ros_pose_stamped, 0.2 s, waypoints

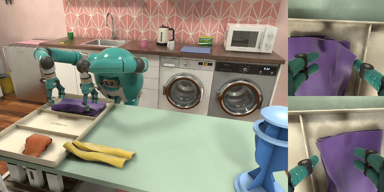R 580 -141 871, -13 0 -99, -99 -1 13, 61, tips 0 -40 146, 12 38 146, -12 38 146. L 579 83 869, -13 0 -99, 99 0 -13, 60, tips 0 39 146, 12 -38 146, -12 -38 146. Base. Camera 1531 668 1408, -88 -25 -41, -28 96 1
right_pose: {position: {x: 0.5803, y: -0.1406, z: 0.8709}, orientation: {x: 0.709, y: -0.702, z: -0.045, w: 0.047}}
right_gripper: {position: 0.0609}
right_thumb: {thumb_x: 0.0000, thumb_y: -0.0397, thumb_z: 0.1456}
right_index: {index_x: 0.0115, index_y: 0.0382, index_z: 0.1464}
right_middle: {middle_x: -0.0115, middle_y: 0.0384, middle_z: 0.1464}
left_pose: {position: {x: 0.5787, y: 0.0829, z: 0.8690}, orientation: {x: -0.704, y: -0.707, z: 0.046, w: 0.047}}
left_gripper: {position: 0.0601}
left_thumb: {thumb_x: 0.0000, thumb_y: 0.0392, thumb_z: 0.1456}
left_index: {index_x: 0.0115, index_y: -0.0380, index_z: 0.1465}
left_middle: {middle_x: -0.0115, middle_y: -0.0380, middle_z: 0.1464}
base: {forward: 0.0000, left: 0.0000, turn_left: 0.000}

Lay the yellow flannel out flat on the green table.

right_pose: {position: {x: 0.5785, y: -0.1407, z: 0.8968}, orientation: {x: 0.709, y: -0.702, z: -0.045, w: 0.046}}
right_gripper: {position: 0.0625}
right_thumb: {thumb_x: 0.0000, thumb_y: -0.0404, thumb_z: 0.1456}
right_index: {index_x: 0.0115, index_y: 0.0391, index_z: 0.1464}
right_middle: {middle_x: -0.0115, middle_y: 0.0394, middle_z: 0.1464}
left_pose: {position: {x: 0.5771, y: 0.0817, z: 0.8941}, orientation: {x: -0.704, y: -0.707, z: 0.046, w: 0.046}}
left_gripper: {position: 0.0619}
left_thumb: {thumb_x: 0.0000, thumb_y: 0.0399, thumb_z: 0.1456}
left_index: {index_x: 0.0115, index_y: -0.0389, index_z: 0.1465}
left_middle: {middle_x: -0.0115, middle_y: -0.0390, middle_z: 0.1464}
base: {forward: 0.0000, left: 0.0002, turn_left: 0.000}
